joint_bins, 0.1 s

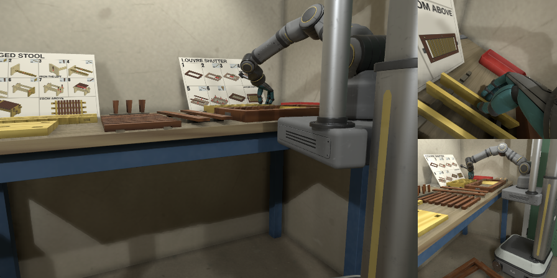R joints 1 52 34 71 -72 74 133, 618 75 835, 26 3 -97, 21 -98 2, 13, tips 12 26 105, 18 52 105, 3 53 106. Torso joints 454. Base. Camera -605 500 893, 98 -13 -17, -14 -99 -2

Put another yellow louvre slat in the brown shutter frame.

128 128 128 128 128 128 128 43 128 128 128 128 128 128 128 128 128 128 128 128 128
